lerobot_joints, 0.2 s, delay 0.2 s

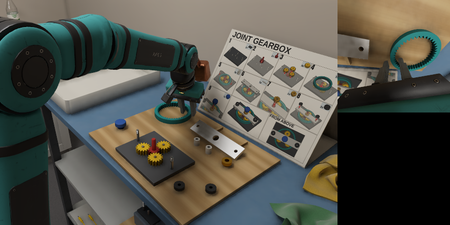R joints -6 6 107 1 49 -4, 758 82 42, 31 5 -95, -16 99 0, 27. Camera -35 -408 591, 70 50 -51, 58 -81 -1
{"j1.pos": -6.4, "j2.pos": 5.8, "j3.pos": 106.9, "j4.pos": 1.3, "j5.pos": 48.6, "j6.pos": -3.6, "grip.pos": 25}

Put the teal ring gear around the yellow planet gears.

{"j1.pos": -6.4, "j2.pos": 6.3, "j3.pos": 107.7, "j4.pos": 1.3, "j5.pos": 47.4, "j6.pos": -3.7, "grip.pos": 25}
